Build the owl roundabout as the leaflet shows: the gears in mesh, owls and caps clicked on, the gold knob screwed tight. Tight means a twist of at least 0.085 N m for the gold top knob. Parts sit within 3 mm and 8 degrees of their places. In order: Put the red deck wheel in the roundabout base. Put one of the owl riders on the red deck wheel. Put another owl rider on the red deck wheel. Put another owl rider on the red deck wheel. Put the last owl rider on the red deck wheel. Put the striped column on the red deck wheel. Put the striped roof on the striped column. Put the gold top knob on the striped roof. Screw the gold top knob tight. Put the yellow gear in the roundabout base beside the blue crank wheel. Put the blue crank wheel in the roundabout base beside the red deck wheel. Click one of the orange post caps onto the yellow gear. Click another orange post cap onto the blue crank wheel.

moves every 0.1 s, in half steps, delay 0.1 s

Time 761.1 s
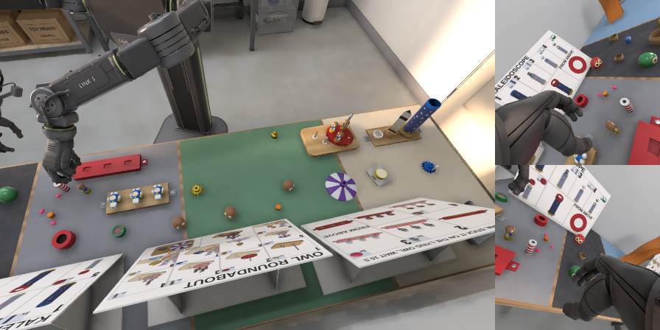C560 R326651354501600501483501402036t512515604i519563606m506564606r492534555l482533550e289588438 L380649329500600501528499596036t512485604i520437605m505436605r492466555l482467550e455582377

L468568496
L474562496498498500500e468560494
L482556498e476558494
L490548500
L496542500
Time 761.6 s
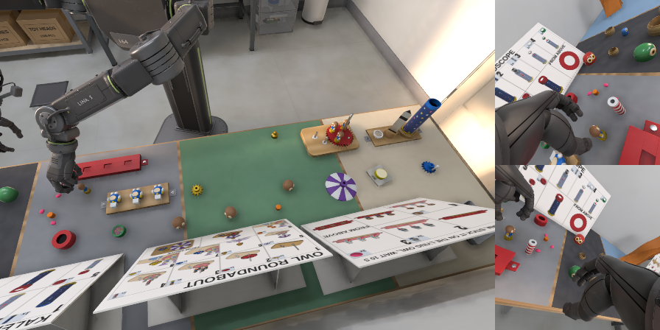C560 R326651354501600501483501402036t512515604i519563606m506564606r492534555l482533550e289588438 L373663328501600500527500596036t512485604i520437605m505436605r492466555l482467550e447594376

L500536502
L502532502
L502526502
L502520502
hold
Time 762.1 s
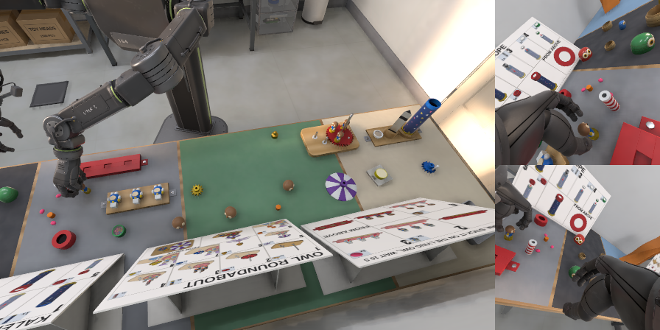C560 R326651354501600501483501402036t512515604i519563606m506564606r492534555l482533550e289588438 L373670328501600500527500596036t512485604i520437605m505436605r492466555l482467550e446598376

hold
hold
hold
Lt500496500i500503500m500502500
L502498500t500494500i500506500m500505500
hold
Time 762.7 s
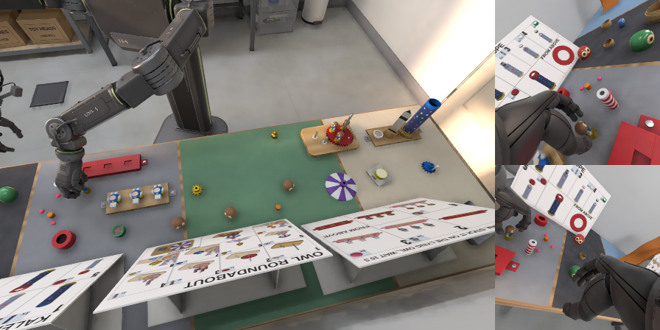C560 R326651354501600501483501402036t512515604i519563606m506564606r492534555l482533550e289588438 L373671328501600500527500596033t512483604i520438605m505437605r492466555l482467550e446599376

Lt500495500i500506500m500505500
Lt500496500i500506500m500505500
Lt500496500i500506500m500505500
Lt500496500i500506500m500505500
L502498502t500496500i500506500m500505500
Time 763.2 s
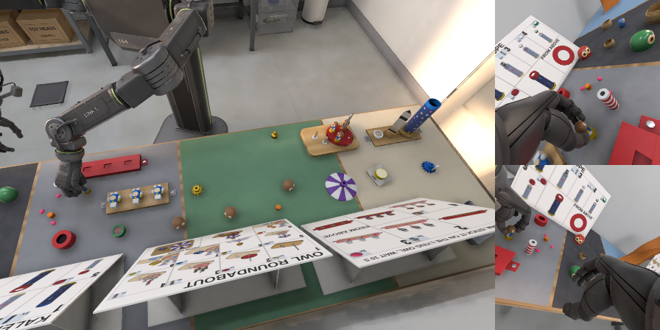C560 R326651354501600501483501402036t512515604i519563606m506564606r492534555l482533550e289588438 L373671328500600500527500596017t513476605i520448606m505445605r492466555l482467550e446599376

Lt500499500i500503500m500501500
Lt501492498i499503499m500502499l500500499
Lt502485495i498505497m500505497r500500497l500500498
Lt502480493i498508496m500508496l501500498
Lt502483494l501500498
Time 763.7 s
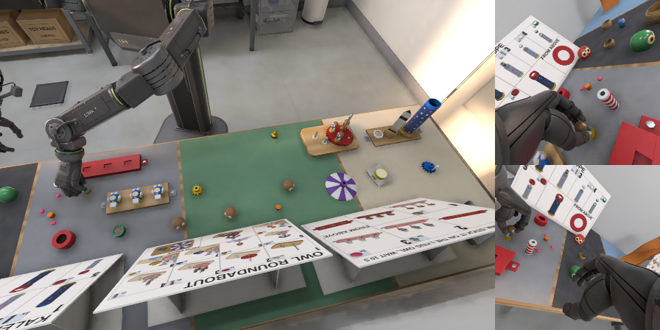C560 R326651354501600501483501402036t512515604i519563606m506564606r492534555l482533550e289588438 L373671328500600500527500596014t513475604i520450605m505446605r492466554l482467549e446599376

Lt501483494i499510497m499509497r500500498l501499498
Lr500500498
Lr500500498l500500498
hold
Li498508497r500500498l500500498
hold
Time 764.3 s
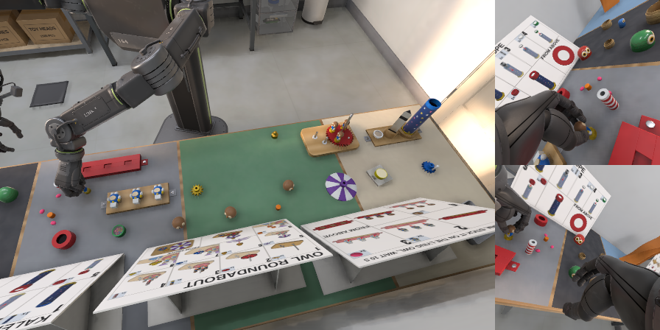C560 R326651354501600501483501402036t512515604i519563606m506564606r492534555l482533550e289588438 L373671328500600500527500596012t513474604i521451605m504447605r492466550l482467545e446599376

hold
L502492502m501510496r500499498l500499499
L502486502
L502476502
L504466500
L510456502
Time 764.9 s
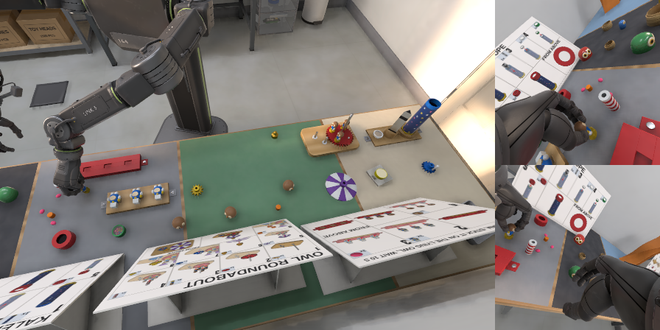C560 R326651354501600501483501402036t512515604i519563606m506564606r492534555l482533550e289588438 L373668328501600500527500596012t513474604i521451605m506447605r492465548l482465544e446598376

L518450504r499499499l500499499
L538452508e538460500
L558454511
L580458513
R504498500 L594460515
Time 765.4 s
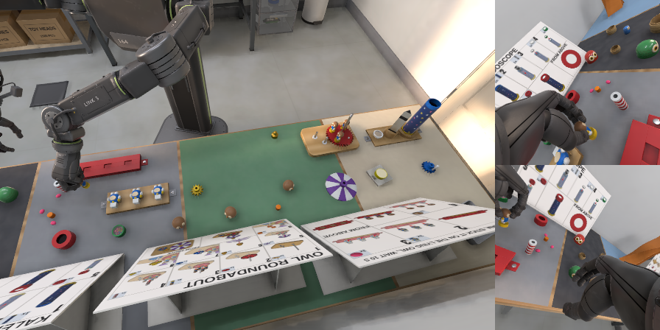C560 R326651354501600501483501402036t512515604i519563606m506564606r492534555l482533550e289588438 L380660329500600499527501596012t513474604i521451605m506447605r491464547l482464543e455590376

R512500494 L600460517
R522504486500498500500 L602460519
R536506474 L602460521e598466519
R550510461500496500500 L602460521e596470523
R563514451 L594464519e586474525
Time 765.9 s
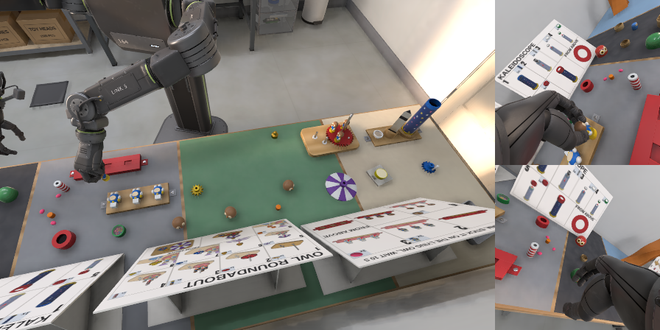C560 R330652350501600501484501401036t512515604i519563606m506564606r492534555l482533550e291588433 L399652332500600499527501596012t513474604i521451605m506447605r491464547l482464543e474584378

R573516443498494502500 L584468517e578482525
R579520439 L568476511502500500500e562484523
R581520437498494500500 L552482509e544490517
R581522435498494500500 L532488506
R577522435498494500500
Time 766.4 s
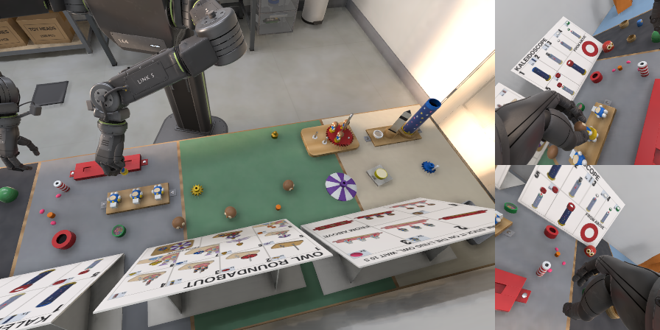C560 R345656338500600501487501401036t512515604i519563606m506564606r492534555l482533550e302588418 L412647334500600500527500596012t513474604i521451605m506447605r491464547l482464543e487581383

R569524443498494500500
R557526455
R542530469
R526534484
R514538492
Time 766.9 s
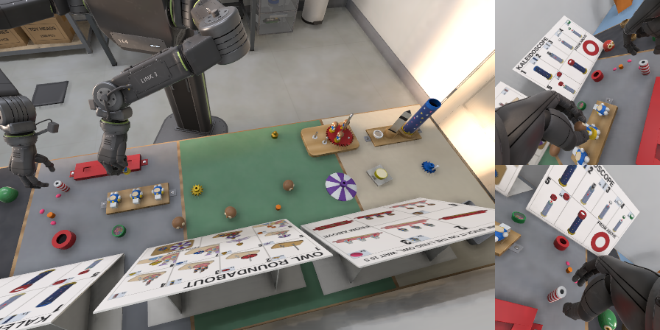C560 R355661329500600501490501401036t512515604i519563606m506564606r492534555l482533550e311591409 L413647334500600500527500596012t513474604i521451605m506447605r491464547l482464543e487580383

R508540498
R506536498
R504532500
R504524502
R502518502
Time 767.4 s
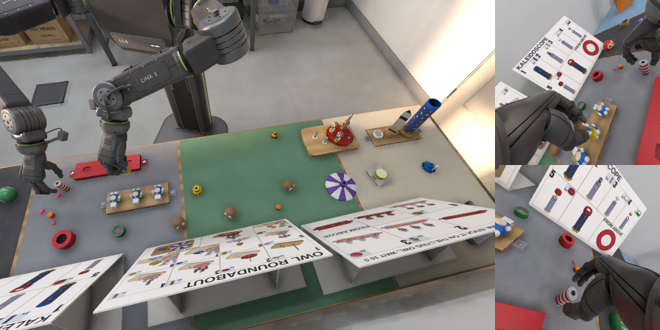C560 R357668328500600500490500401036t512515604i519563606m506564606r492534555l482533550e314596406 L413647334500600500527500596012t513474604i521451605m506447605r491464547l482464543e487580383

R502512502
hold
hold
hold
hold
R498498502 Lt503483494i498507497m499511495r500499500
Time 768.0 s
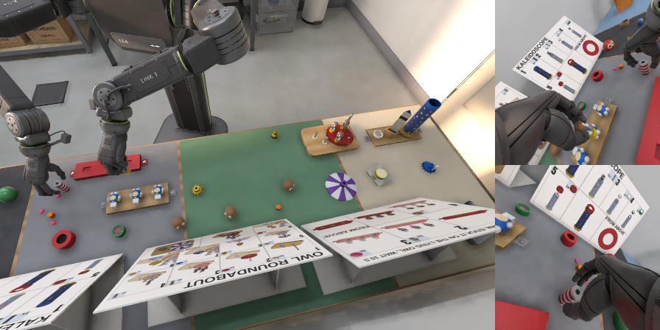C560 R357670328500600500490500401036t512515604i519563606m506564606r492534555l482533550e314597406 L413647334500600500527500596012t513474604i521451605m506447605r491464547l482464543e487580383

Rt500504500i500496500m500496500
Rt500506500i500494500m500494500
Ri500494500
Rt500505500i500494500m500494500
Rt500504500i500494500m500494500
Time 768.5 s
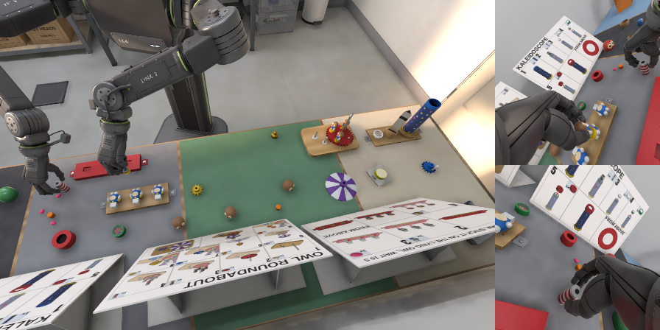C560 R357670328500600500490500401025t512521604i519558606m506558606r492534555l482533550e314597406 L413647334500600500527500596012t514474604i520451605m505447605r491464547l482464543e487580383

Rt500504500i500494500m500494500 Lt500483495m499510496
R500498502t500504500i500494500m500494500
Rt500504500i500494500m500494500
Rt500501500i500496499m500498499
Rt501508498i500496498m499496498
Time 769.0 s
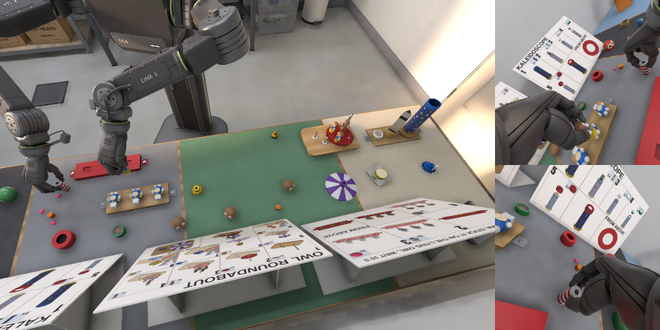C560 R357670328500600500490500401014t512523605i520550606m506551606r492534555l482533550e314597406 L413647334500600500527500596012t514474605i520451605m505447605r491464547l482464543e487580383

Rt502516495i499494497m499494496r500500498l500500498
Rt502520493i498493497m499492496l501500498
Ri498492497m500492496r500500498
Ri498491497m500491496r500500498l501500498 Lt499483494i499507498m500509496
Rr500500498
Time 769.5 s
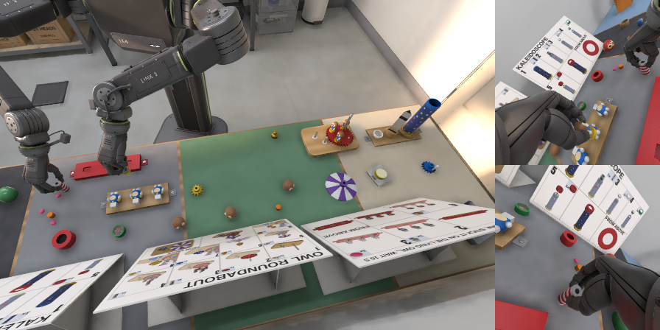C560 R357670328500600500490500401011t513526604i520549605m505551605r492534553l483533548e314597406 L413647334500600500527500596012t514474605i520451605m505447605r491464547l482464543e487580383

Rr500500498l500500498
hold
Rr499500498l500500498
hold
Rt501517494r500500498l500500498
R500494502 L500496504500502500500
R500488502 L502492504500506500500
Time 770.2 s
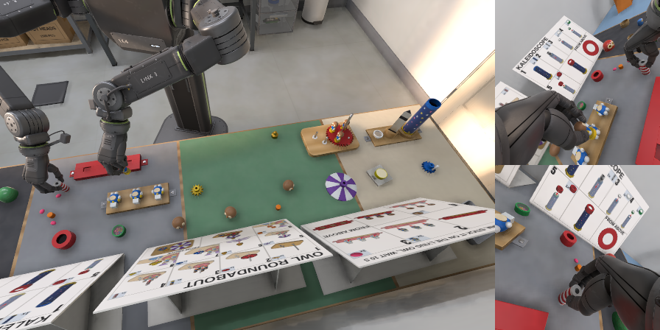C560 R357670328500600500490500401011t513526604i520549605m505551605r492534549l482533545e314597406 L413647334500600500527500596012t513474605i521451605m505447605r491464547l482464543e487580383

R500478504r500501499l500501499 L500484504498512500500
R500468504 L500478504498518500500
R500460506 L498472502498524500500
R500454512 L496470502498528502500
R498450526498496500500r499501499l500501500 L494466500498530502500
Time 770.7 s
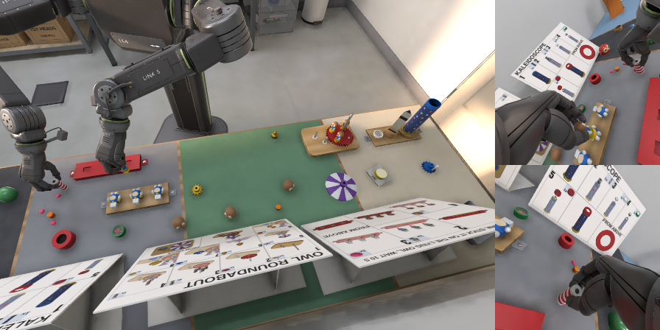C560 R357666329500600500490500401011t513526604i520549605m505551605r492535548l482534543e314595407 L413644334500600499534501594012t513474605i521451605m505447605r491464547l482464543e489580384

R495446544498492500500 L496464502498530502500
R491446562498486500500 L496464502498530500500
R489444576500484498500e449462555 L498464504498530500500
R487444582500484498500 L498464502498530500500
R485446584500484498500 L498464502500530502500
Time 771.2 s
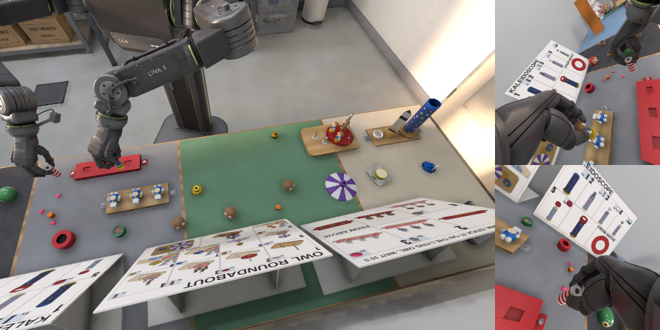C560 R356656336500600499495499400011t513526604i520549605m505551605r491536547l482535543e307589413 L412638334500600498553502585012t513474605i521451605m505447605r491464547l482464543e492579385

R485452580500484498500 L498468500500528502500
R487458570500486498500 L498470500498526502500
R489468558500488500500 L498476502498520502500
R493476544500492500500 L500480502498516500500
R496484528
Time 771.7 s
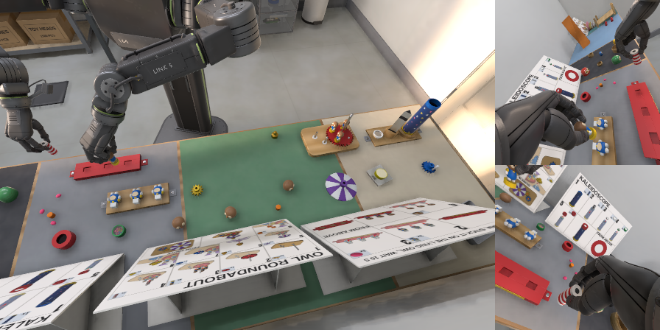C560 R353647351502600498505498400011t513526604i520549605m505551605r491536547l482535543e297584426 L411632334498600498567503574012t513474605i521451605m505447605r491464547l482464543e495579387

hold
hold
Rt500517494
hold
hold
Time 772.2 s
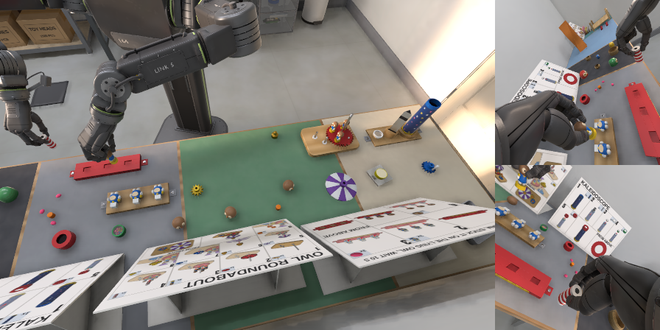C560 R352645354502600498507498400011t513526604i520549605m505551605r491536547l482535543e295584428 L411630334498600497570503571012t513474605i521451605m505447605r491464547l482464543e495579387

B500502501
B498507503
B496515507
B494523511
B492531515
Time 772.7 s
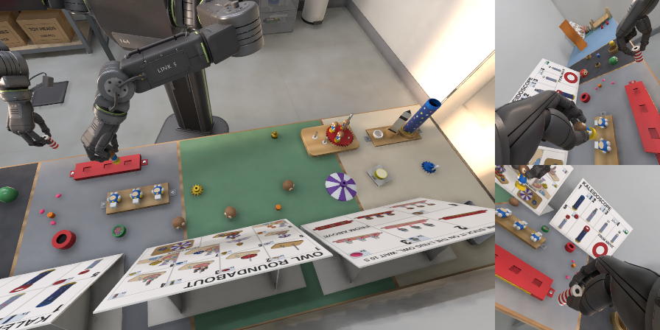C560 R355646354502600498508498400011t512526604i520549605m505551605r491536547l482535543e298584428 L414631334499600497570503572012t513474605i521451605m505447605r491464547l482464543e499579388

B489539518
B487546521
B486552524
B484557527
B482562530
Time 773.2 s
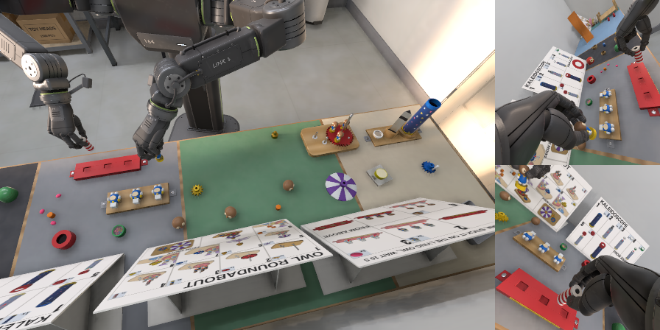C560 R386645353502600498515498401011t512526604i520549605m505551605r491536547l482535543e323584422 L446630337499600497565503576012t512474605i521451605m505447605r491464547l482464543e526579396

B481566532
B481569533
B480571534
B479573534
B479573534
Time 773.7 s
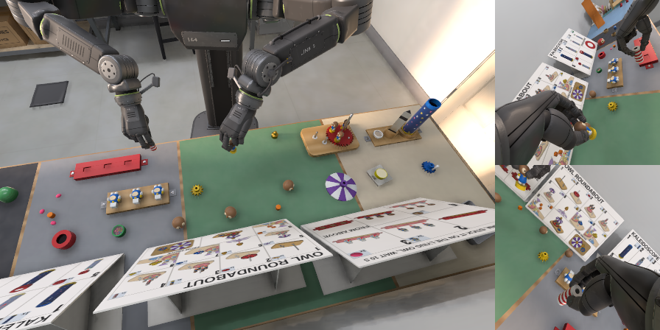C560 R435645355502600498526498403011t512526604i520549605m505551605r491536547l482535543e365584417 L497630346499600497556503583012t512474605i521451605m505447605r491464547l482464543e569579414

L500498504 B479572534
B479570534
B480568533
B482565531
B483561529
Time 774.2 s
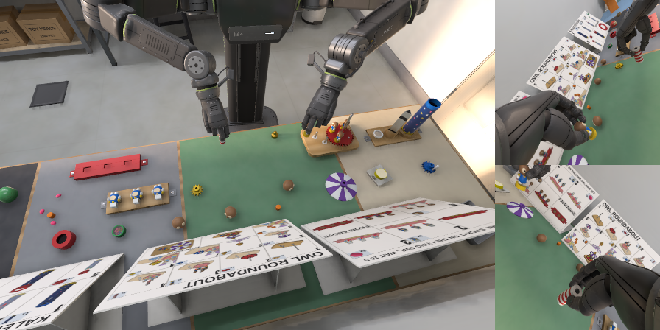C560 R488645364502600499537498407011t512526604i520549605m505551605r491536547l482535543e410584417 L550631363499600497545503589012t512474605i521451605m505447605r491464547l482464543e613579438

B485556526
B486550523
B488543520
B490536517
B493528514
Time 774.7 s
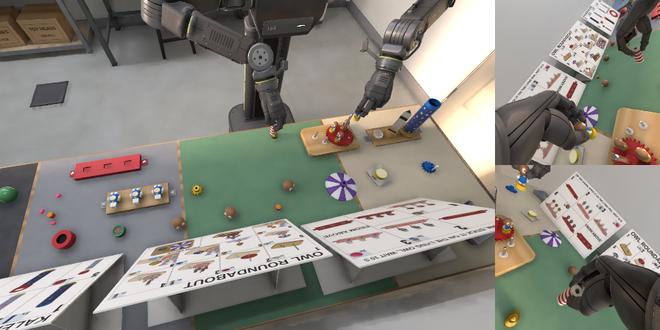C560 R526645374502600499545498411011t512526604i520549605m505551605r491536547l482535543e444584420 L588631379499600497537503593012t512474605i521451605m505447605r491464547l482464543e644579460

B495520510
Rt502517494i498490496 B497512506
hold
hold
hold
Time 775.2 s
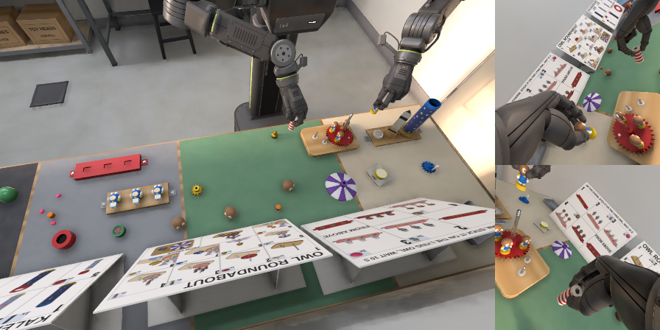C560 R539645378502600499548498412011t512526604i519549605m505551605r491536547l482535543e456584422 L601631385500600497534503594012t512474605i521451605m505447605r491464547l482464543e654579468

hold
hold
L500508502
L496520500
L492540498
